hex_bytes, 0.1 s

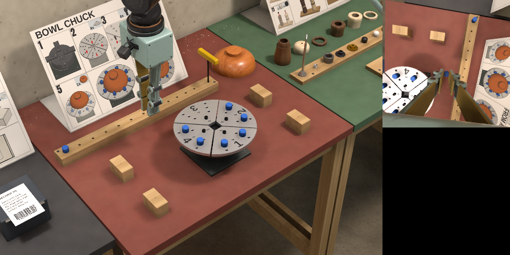R -137 1059 1321, -2 100 1, -61 -2 79, 17. Camera 1192, -2 65 76, 100 3 0

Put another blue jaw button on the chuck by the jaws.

6F37767CF800800800F03
